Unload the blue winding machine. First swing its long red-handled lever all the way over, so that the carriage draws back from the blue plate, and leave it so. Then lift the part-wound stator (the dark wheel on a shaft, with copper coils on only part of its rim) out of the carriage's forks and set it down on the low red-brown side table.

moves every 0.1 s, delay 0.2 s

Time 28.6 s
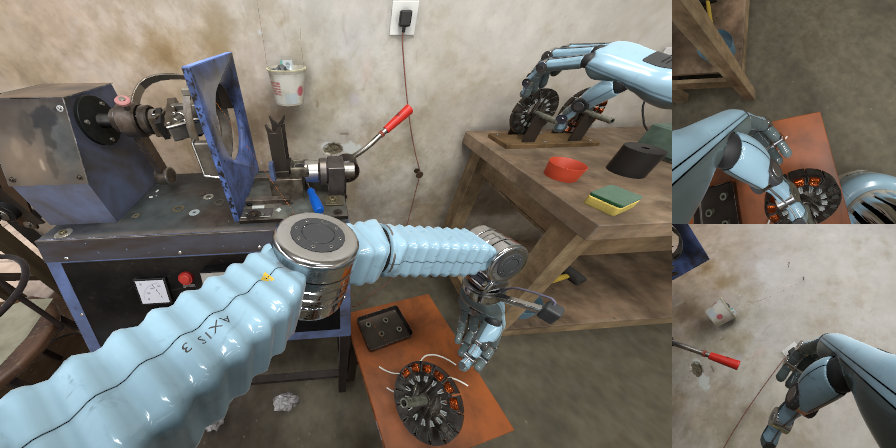C540 R602532369495580559450447568070t516546628i525632628m507633627r489633622l473636606e623563263 L571629296452565441438427471070t516454628i525368627m507368627r489367623l472365607e498555295

hold
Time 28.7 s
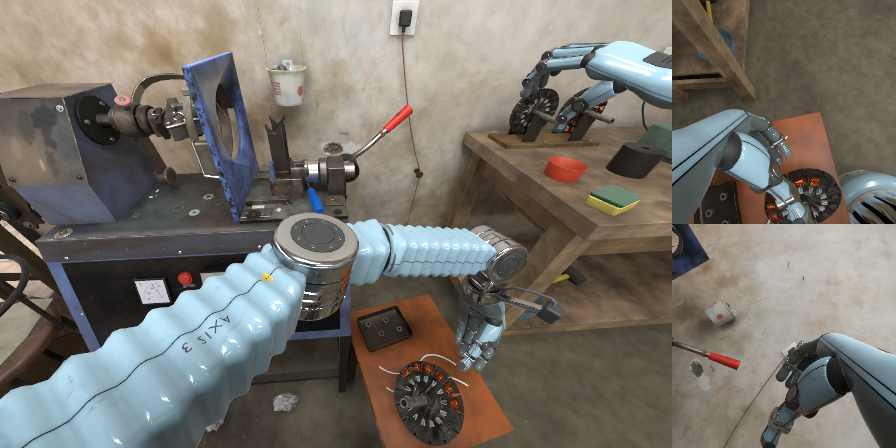C540 R602532369495580559450447568070t516546628i525632628m507633627r489633622l473636606e623563263 L571629296452565441438427471070t516454628i525368627m507368627r489367623l472365607e498555295

done
